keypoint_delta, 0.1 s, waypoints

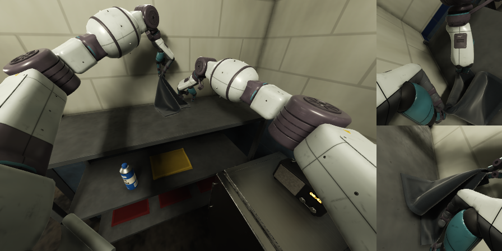R -3 294 769, 13 89 44, -94 -3 33, 23, tips 21 28 153, 22 89 155, 8 54 93. L -156 138 802, -37 91 22, -87 -25 -42, 0, tips 20 -47 154, 25 -65 155, 9 -56 78. Head 25 33. Camera 1563, 0 54 84, 100 0 0

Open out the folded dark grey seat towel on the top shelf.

R487518514504500500495499503t500500500i500500500m500500499 L498500500504500500504500500t505468487i506530486m500500500 E499500
